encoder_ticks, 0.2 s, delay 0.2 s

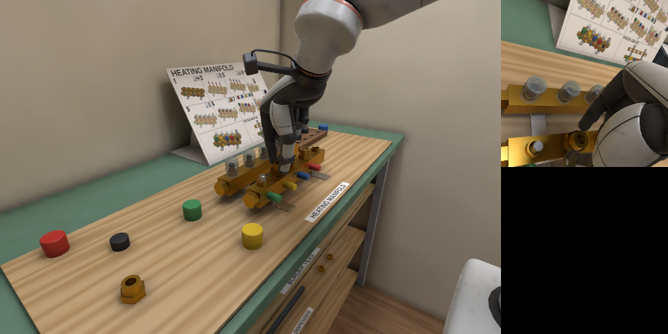R joints -18 -10 122 -52 58 52, 533 67 96, -2 -1 -100, 86 -51 -1, 18, tips 22 39 176, 22 94 178, 9 62 105, -14 57 94, -31 56 84. Torso joints 325. Base. Camera 209 499 321, 63 -66 -41, -73 -68 -2
1838,1929,3431,1456,2712,2643,18,22,39,176,22,94,178,9,62,105,-14,57,94,-31,56,84,325,0,0,2048

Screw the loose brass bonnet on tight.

1934,1878,3477,1736,2512,2235,18,22,39,176,22,94,178,9,62,106,-14,57,94,-30,56,85,325,0,0,2048
